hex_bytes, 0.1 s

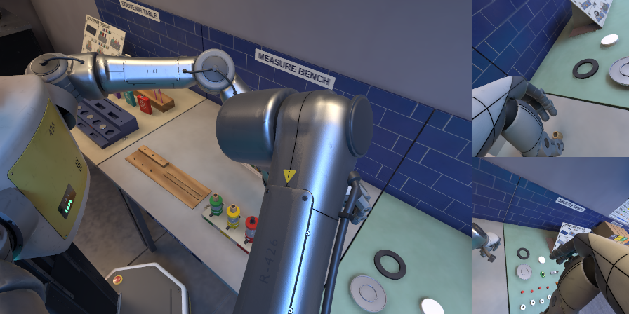R 132 392 258, 0 100 0, 99 0 16, 104, tips 9 -10 133, 25 112 135, 7 113 135, -11 113 131. L 284 759 489, 0 100 -1, -99 0 -17, 38, tips 14 -24 134, 25 -78 136, 7 -78 135, -11 -43 71. Base. Camera 892, 0 72 70, 100 -1 0

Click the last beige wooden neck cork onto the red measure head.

80080080080080080000080080080080080080080080080080080080078876785A804800736A35800800800800800800800800800800800800800800800
